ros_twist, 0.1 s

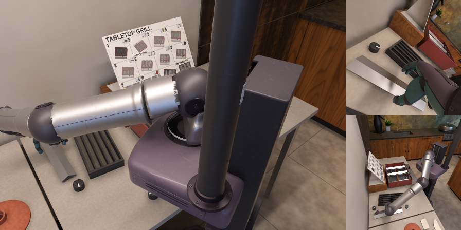R 638 62 61, -1 0 -100, -38 -93 0, 74, tips 14 3 124, 24 91 125, 6 91 126, -10 40 66, -21 39 60. Base. Camera -151 461 833, 39 -67 -64, -86 -51 1

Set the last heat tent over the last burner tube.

twist: {linear: {x: 0.000, y: 0.000, z: -0.006}, angular: {x: 0.00, y: 0.00, z: 0.00}}
gripper: {position: 0.074}
thumb: {thumb_x: 0.000, thumb_y: 0.000, thumb_z: 0.000}
index: {index_x: 0.000, index_y: 0.000, index_z: 0.000}
middle: {middle_x: 0.000, middle_y: 0.000, middle_z: 0.000}
ring: {ring_x: 0.000, ring_y: 0.000, ring_z: 0.000}
little: {little_x: 0.000, little_y: 0.000, little_z: 0.000}
cmd_vel: {linear: {x: 0.000, y: 0.000}, angular: {z: 0.00}}
